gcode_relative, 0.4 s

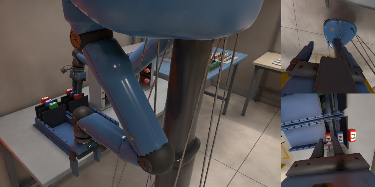R 630 -89 172, 1 14 -99, 100 -1 1, 31. L 150 216 124, 0 0 -100, 0 -100 0, 94. Base. Camera -419 608 792, 56 -69 -45, -76 -65 5

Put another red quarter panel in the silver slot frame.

T1 G91 G1 X-0.1 Y-0.6 Z-28.6 A0.0 B0.1 C-0.5 S30.5
